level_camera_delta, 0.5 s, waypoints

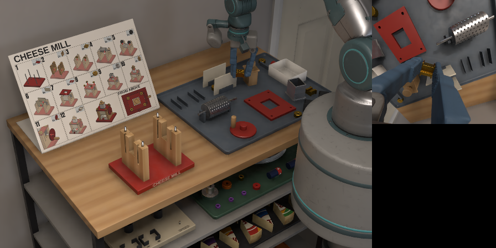R 172 1059 1735, 0 100 0, -100 0 10, 26. Base. Camera 1165, 0 59 81, 100 -1 0

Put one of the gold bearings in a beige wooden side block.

R383436352500454500474 B500500500
